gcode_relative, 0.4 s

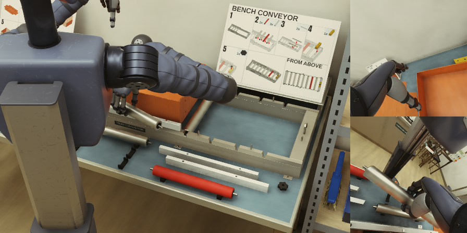R 296 -151 174, 1 2 -100, -82 58 0, 28, tips 17 25 124, 21 68 125, 4 68 125, -12 68 121, -27 64 109. L 587 -85 374, 0 0 -100, -100 0 0, 96, tips 15 12 123, 21 -106 124, 4 -106 125, -13 -107 122, -28 -104 102. Base. Camera -959 -361 1132, 78 3 -62, 3 -100 -2

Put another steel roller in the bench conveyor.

T1 G91 G1 X4.2 Y-66.5 Z39.4 A3.9 B6.1 C-9.5 S13.8
